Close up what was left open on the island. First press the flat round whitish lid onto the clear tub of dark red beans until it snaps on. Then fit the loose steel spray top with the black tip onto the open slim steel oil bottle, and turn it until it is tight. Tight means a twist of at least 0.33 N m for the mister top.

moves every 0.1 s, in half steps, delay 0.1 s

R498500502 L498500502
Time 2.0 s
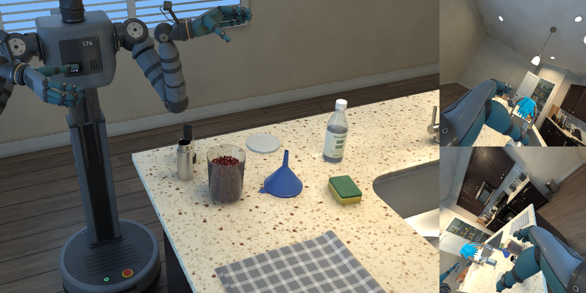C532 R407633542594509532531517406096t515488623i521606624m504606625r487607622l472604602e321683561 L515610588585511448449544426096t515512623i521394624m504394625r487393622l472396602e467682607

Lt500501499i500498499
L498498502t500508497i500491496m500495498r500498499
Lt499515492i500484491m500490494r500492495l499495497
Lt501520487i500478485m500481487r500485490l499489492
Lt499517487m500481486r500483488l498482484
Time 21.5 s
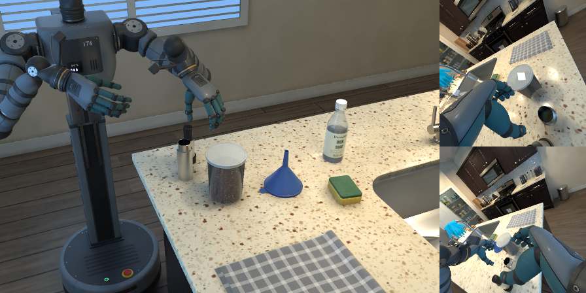C532 R440641536581541542544505410072t515504624i521590625m504590625r488591622l473593608e342672548 L489668549502600499421502562070t515497625i521412625m504411625r487411622l472409608e485662613

R589530485481488520500 L452516577501488504500t500494500i500502500m500502500e535448562
R581542488481488518500e555460491 L462510556503492504500t500501500i500498500m500499500e519462537
R563556490485490515500e527462491 L476506533503494504500m500499500e510476518
R533572491491496508500e504494499 L489502514i500498500
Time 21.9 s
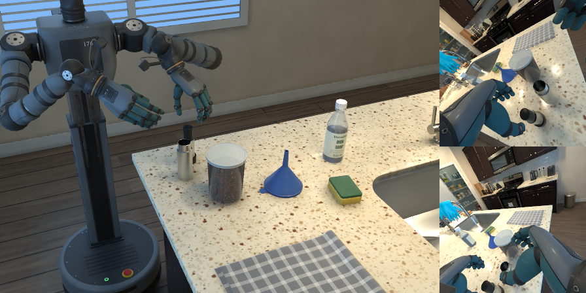C532 R459650534568559543553501415072t515503624i521590625m504590625r488591622l473593608e357663544 L480672564501600500417501555065t515493625i521413625m504412625r487411622l472409608e494651627

R509572496496500503500
R498556500
R496532503 L496498501
hold
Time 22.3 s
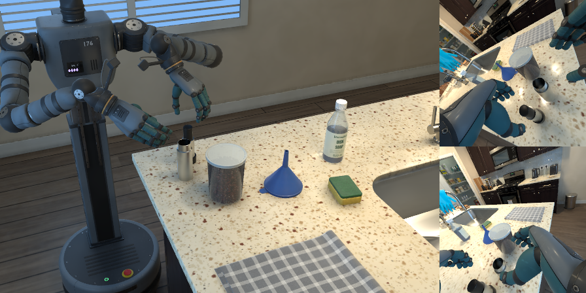C532 R462664532566562542554500416072t515503624i521590625m504590625r488591622l473593608e357664545 L479672565500600500416500554067t515494625i521412625m504412625r487411622l472409608e495650629

hold
R498498500
hold
hold
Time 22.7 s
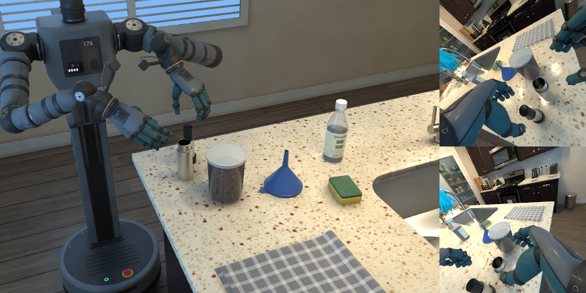C532 R462665532566562542554500416072t515503624i521590625m504590625r488591622l473593608e357665546 L479672565500600500416500554067t515494625i521412625m504412625r487411622l472409608e495650628

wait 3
R494498503 L496498501
R493498504
L496498501
hold
L496498501
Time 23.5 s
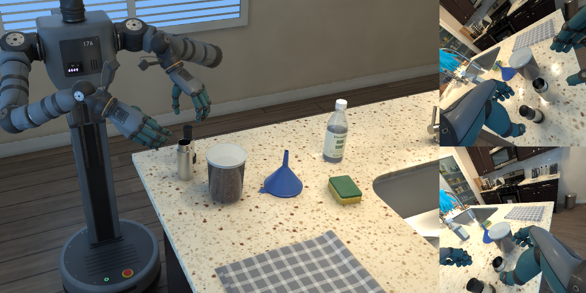C532 R462665533566562542554500416072t515503624i521590625m504590625r488591622l473593608e356666545 L479672565500600500416500555067t515494625i521412625m504412625r487411622l472409608e494650628

L496500501
L496510501e503494506
L496524501e504490511
L496542501e503496516
L494560499e504504520
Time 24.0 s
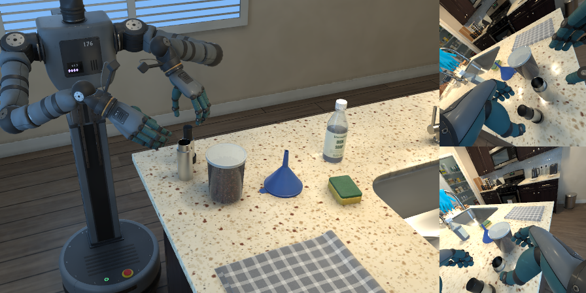C532 R462665533566562542554500416072t515503624i521590625m504590625r488591622l473593608e356666545 L479674564500600500416500554067t515494625i521412625m504412625r487411622l472409608e495649629

L496570499
L495568497
L496554499
L496534501
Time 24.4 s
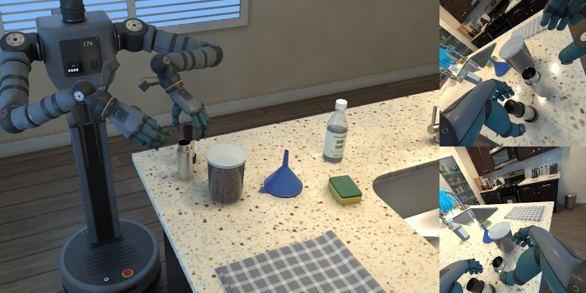C532 R462665533566562542554500416072t515503624i521590625m504590625r488591622l473593608e356666545 L479689564500600500416500555067t515494625i521412625m504412625r487411622l472409608e495651633

L496516501
hold
hold
hold
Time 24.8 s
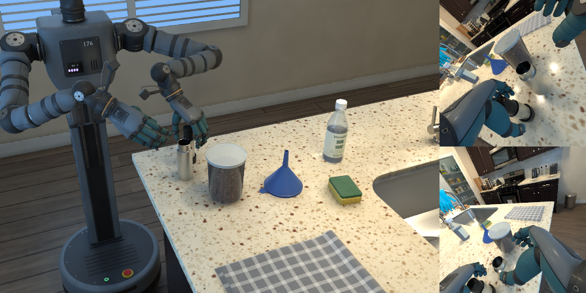C532 R462665533566562542554500416072t515503624i521590625m504590625r488591622l473593608e356666545 L478694564500600500416500554067t515494625i521412625m504412625r487411622l472409608e495653633

Lt500496500i500505500m500505500r500505500l500507501
hold
Lt500496500i500505500m500505500r500505500l500506500
Lt500496500i500505500m500505500r500505500l500504500
Lt500496500i500505500m500505500r500505500l500504500
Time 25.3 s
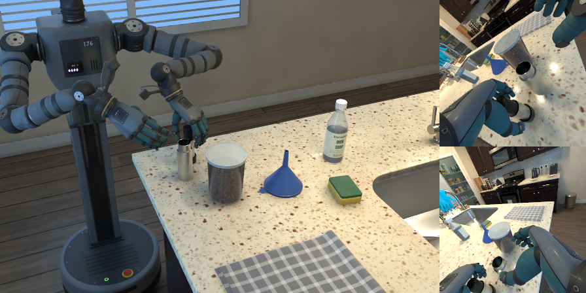C532 R462665533566562542554500416072t515503624i521590625m504590625r488591622l473593608e356666545 L478694564500600500416500555058t515490625i521417625m504417625r487416622l472417609e495653633

Lt500496500i500505500m500505500r500505500l500505500
Lt500496500i500505500m500505500r500505500l500504500
Lt500496500i500505500m500505500r500505500l500504500
Lt500496500i500505500m500505500r500505500l500505500
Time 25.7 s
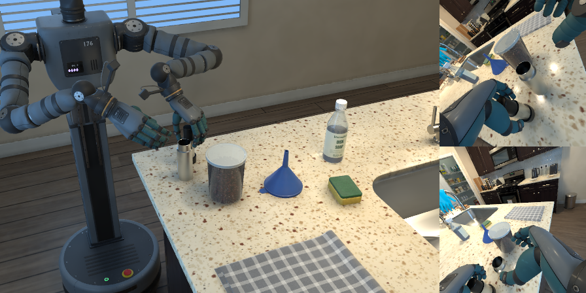C532 R462665533566562542554500416072t515503624i521590625m504590625r488591622l473593608e356666545 L478694563500600500416500555047t515486625i521424625m504423625r488423622l472422609e495653633

Lt500496500i500505500m500505500r500505500
Lt500495500i500505500m500505500r500506500l500505500
Lt500495500i500505500m500505500r500506500l500505500
Lt500495500i500505500m500505500r500506500l500505500
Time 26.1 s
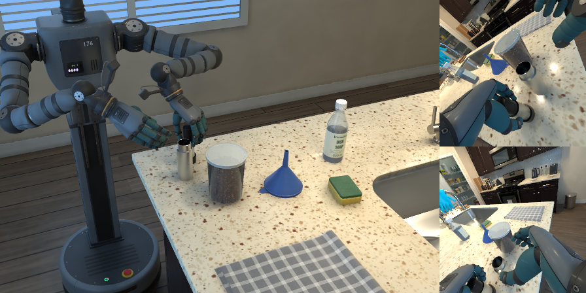C532 R462665533566562542554500416072t515503624i521590625m504590625r488591622l473593608e356666545 L478694563500600500416500555036t515480625i521430625m504429625r488430622l472428609e495653633

Lt500499500i500501500m500502500r500506500l500505500
L496500503t500492498i500503499r500503500
Lt501484496i500507498m500503499
Lt502477494i500511497m500505498
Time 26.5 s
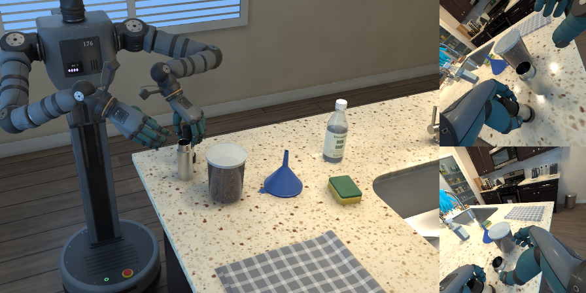C532 R462665533566562542554500416072t515503624i521590625m504590625r488591622l473593608e356666545 L478694564500600500416500555033t515478624i521431625m504431626r488436622l472434609e495653633

Lt501480495i499512497m500506498
Lt501480495i499513497m501508497r500502500l500501500
hold
hold
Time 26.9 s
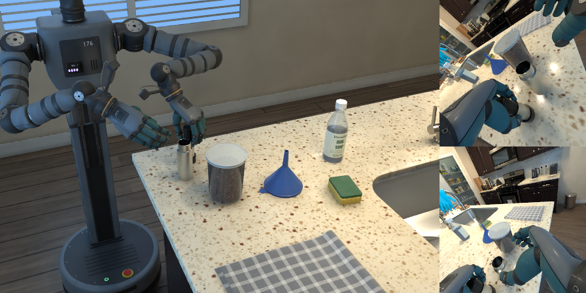C532 R462665533566562542554500416072t515503624i521590625m504590625r488591622l473593608e356666545 L478694564500600500416500555031t515477624i521431625m504431625r488437622l472434609e495653633

hold
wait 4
R501510506 L498488500
R506526509 L498474500
R511546512 L496448501500498500500
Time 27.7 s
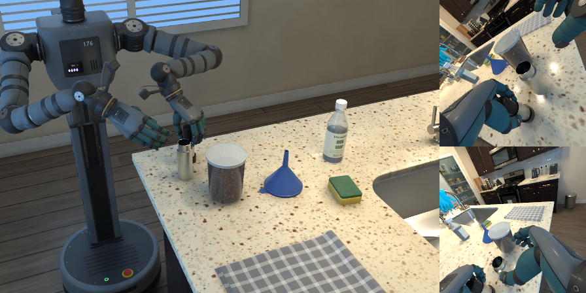C532 R462666533566562542554500416072t515503624i521590625m504590625r488591622l473593608e356666546 L478693564500600500416500554031t515477624i521431626m504431625r488438622l472435609e495653633

R515562515 L496422501500496500500
R518572517 L496406501500492500500e505460473
R520572519 L496400501500490500500e504442471
R522562520 L496402501500488500500e500430469
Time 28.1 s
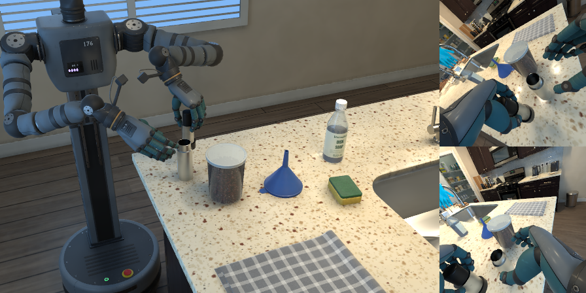C532 R466679536566562542554500416072t515503624i521590625m504590625r488591622l473593608e358672549 L478678563500600500414500552031t515477624i521432626m504431625r488438622l472435609e495647629

R522550520e513514514 L498408498500488500500e498418478
R524540520e525514522 L495422476500482500500e488412468
R527532521 L492438449500474500500e472414442
R522526518 L490466429500470500500e462430430
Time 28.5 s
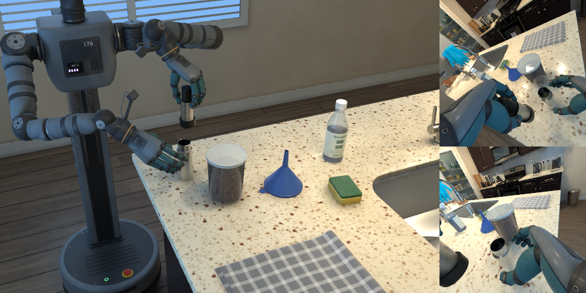C532 R472691540566562542554500416072t515503624i521590625m504590625r488591622l473593608e361677554 L478658561499600500409500542031t515477624i521432626m504431625r488438622l472435609e494630623

R514516511 L490492418500470498500e455448427
R507506507 L490504431500474498500e457462439
L493504453498482498500e465472458
R497498505 L496502478498490498500e479484478
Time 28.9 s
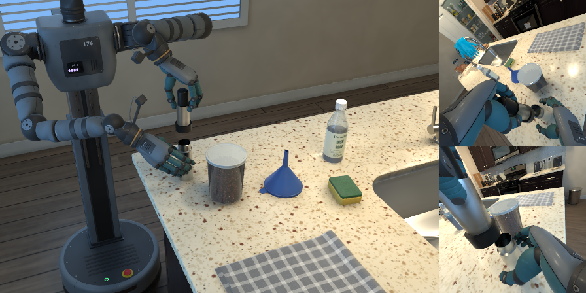C532 R476695542566562542554500416072t515503624i521590625m504590625r488591622l473593608e365679557 L477655545500600501402500521031t515477624i521432626m504431625r488438622l472435609e485617608

L497500494t503480495e492498489
hold
hold
hold
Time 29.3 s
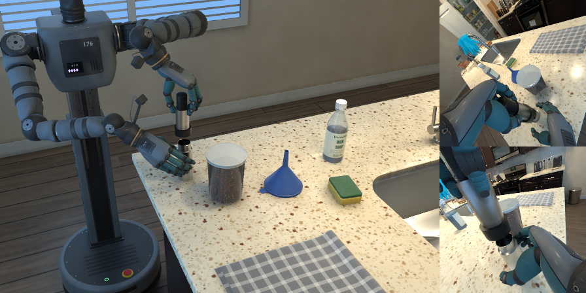C532 R476695543566562542554500416072t515503624i521590625m504590625r488591622l473593608e365679557 L477655542500600500401500516031t516477624i521431626m504431625r488438622l472435609e482615606

hold
L511508502496500513500e511504514
R498500500 L527518503492500524500e522508530
R500500500 L532524506493500526500e525516532
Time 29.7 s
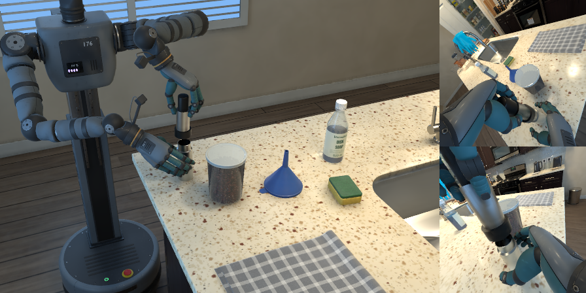C532 R476695542566562542554500416072t515503624i521590625m504590625r488591622l473593608e365679557 L478657541494600498402494517031t516477624i521431626m504431625r488438622l472435609e483615607

L524526508494500524500e519518523
L511520504497500515500
R496498499 L500512502500500508500
L494506501
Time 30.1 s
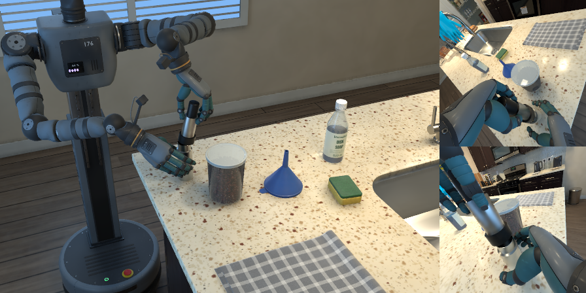C532 R477695542566562542554500416072t515503624i521590625m504590625r488591622l473593608e366679557 L483662542479598495403480517031t516477624i521431626m504431625r488438622l472435609e488618613

R496498501 L490502502
L488500502
L488498500500500498500
L488500500501500494500
